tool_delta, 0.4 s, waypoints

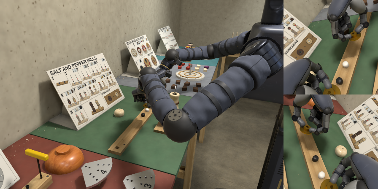R 87 478 1122, 6 99 -16, -92 0 -39, 6, tips 18 32 106, 18 60 108, 6 44 66, -10 41 59, -21 40 54. L 31 477 976, 15 99 7, 40 0 -92, 6, tips 18 -32 106, 18 -61 108, 6 -44 66, -10 -41 59, -21 -41 54. Base. Camera 579, 1 39 92, 100 -2 0

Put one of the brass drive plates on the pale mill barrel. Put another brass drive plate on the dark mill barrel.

R564464439501501500498t500501499i501497498m500500500r500500500l500500500 L563536439500501499494t500497499i500504498m500501501r500500500l500501500 B500500500
